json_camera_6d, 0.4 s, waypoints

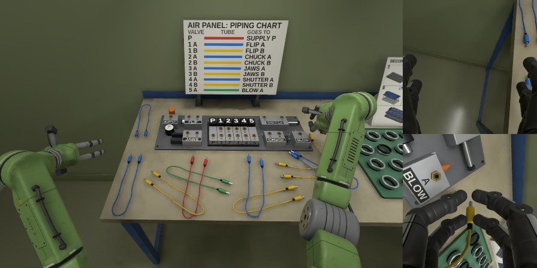R 448 -50 762, 19 7 98, 25 -97 2, 5, tips 18 -10 146, 18 10 146, -18 11 147, -18 -12 147. L -419 55 668, -15 -9 98, 98 -14 14, 126, tips 18 74 147, 18 -74 147, -18 -74 147, -18 74 147. Base. Head 0 46. Camera 638, 0 -70 -72
{"right": {"position": [0.448, -0.050, 0.762], "rotation": [-0.948, -0.243, 0.207, 0.254, -0.967, 0.024], "gripper": 0.005, "thumb": [0.018, -0.010, 0.146], "index": [0.018, 0.010, 0.146], "middle": [-0.018, 0.011, 0.147], "ring": [-0.018, -0.012, 0.147]}, "left": {"position": [-0.419, 0.055, 0.668], "rotation": [-0.125, -0.986, -0.108, 0.980, -0.140, 0.140], "gripper": 0.126, "thumb": [0.018, 0.074, 0.147], "index": [0.018, -0.074, 0.147], "middle": [-0.018, -0.074, 0.147], "ring": [-0.018, 0.074, 0.147]}, "base": [0.000, 0.000, 0.000], "head": [0.000, 0.798]}

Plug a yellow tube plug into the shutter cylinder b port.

{"right": {"position": [0.431, -0.058, 0.769], "rotation": [-0.985, 0.016, 0.174, 0.009, -0.990, 0.140], "gripper": 0.005, "thumb": [0.018, -0.011, 0.147], "index": [0.018, 0.011, 0.146], "middle": [-0.018, 0.002, 0.143], "ring": [-0.018, -0.002, 0.143]}, "left": {"position": [-0.419, 0.055, 0.668], "rotation": [-0.125, -0.986, -0.108, 0.980, -0.140, 0.140], "gripper": 0.126, "thumb": [0.018, 0.074, 0.147], "index": [0.018, -0.074, 0.147], "middle": [-0.018, -0.074, 0.147], "ring": [-0.018, 0.074, 0.147]}, "base": [0.000, 0.000, 0.000], "head": [0.000, 0.798]}
